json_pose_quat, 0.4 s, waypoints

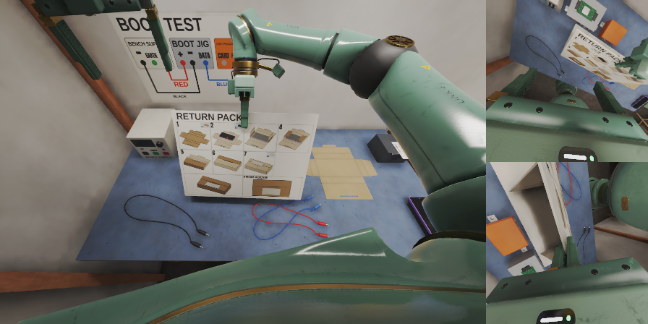R 478 -102 279, -48 13 -87, -84 23 49, 3. L 456 106 467, 1 0 -100, 0 -100 0, 110. Base. Head -13 55. Camera 124 -16 602, 56 -13 -82, -22 -97 0
{"right": {"position": [0.478, -0.102, 0.279], "rotation": [0.156, 0.588, -0.767, -0.203], "gripper": 0.003}, "left": {"position": [0.456, 0.106, 0.467], "rotation": [0.001, 1.000, 0.002, 0.003], "gripper": 0.110}, "base": [0.000, 0.000, 0.000], "head": [-0.226, 0.961]}

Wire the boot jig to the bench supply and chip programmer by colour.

{"right": {"position": [0.441, -0.253, 0.281], "rotation": [0.159, 0.587, -0.767, -0.206], "gripper": 0.000}, "left": {"position": [0.455, 0.106, 0.467]}}
